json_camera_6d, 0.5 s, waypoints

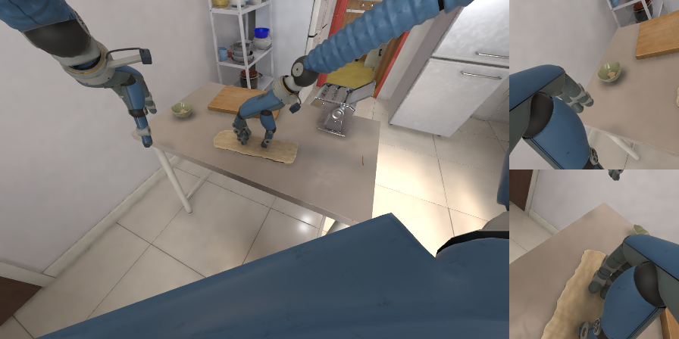R -1 -117 768, -1 66 75, -95 -24 20, 58, tips 26 34 197, 37 117 199, 7 119 199, -22 117 194. L -346 -152 611, 0 67 74, 32 71 -63, 154, tips 26 17 196, 37 -167 198, 7 -168 200, -22 -169 194. Camera 521, 0 -67 -75
{"right": {"position": [-0.001, -0.117, 0.768], "rotation": [-0.315, 0.708, -0.632, -0.949, -0.244, 0.199], "gripper": 0.058, "thumb": [0.026, 0.034, 0.197], "index": [0.037, 0.117, 0.199], "middle": [0.007, 0.119, 0.199], "ring": [-0.022, 0.117, 0.194]}, "left": {"position": [-0.346, -0.152, 0.611], "rotation": [0.948, -0.234, 0.214, 0.317, 0.705, -0.634], "gripper": 0.154, "thumb": [0.026, 0.017, 0.196], "index": [0.037, -0.167, 0.198], "middle": [0.007, -0.168, 0.200], "ring": [-0.022, -0.169, 0.194]}}

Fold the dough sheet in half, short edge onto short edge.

{"right": {"position": [-0.002, -0.115, 0.770], "rotation": [-0.314, 0.708, -0.633, -0.949, -0.250, 0.192], "gripper": 0.037, "thumb": [0.027, 0.047, 0.196], "index": [0.037, 0.108, 0.198], "middle": [0.007, 0.112, 0.199], "ring": [-0.022, 0.110, 0.194]}, "left": {"position": [-0.347, -0.152, 0.611], "rotation": [0.948, -0.236, 0.213, 0.317, 0.706, -0.633], "gripper": 0.154, "thumb": [0.026, 0.017, 0.196], "index": [0.037, -0.167, 0.198], "middle": [0.007, -0.168, 0.200], "ring": [-0.022, -0.169, 0.194]}}
